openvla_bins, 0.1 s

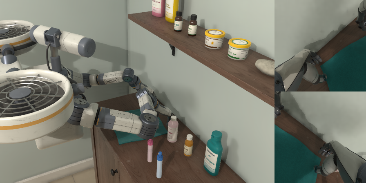R 131 172 1485, 3 91 42, 94 -17 29, 46, tips 15 17 124, 21 77 125, 4 77 125, -12 78 122, -27 80 109. L 55 71 1657, -1 87 50, -94 17 -30, 46, tips 15 -17 124, 21 -77 125, 4 -77 125, -12 -78 122, -27 -80 109. Camera 936, 0 -86 -51

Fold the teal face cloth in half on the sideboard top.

128 132 130 128 128 128 121 128 128 128 128 128 128 128 128 128 128 128 128 128 128 128 128 132 130 128 128 128 122 128 128 128 128 128 128 128 128 128 128 128 128 128 128 128
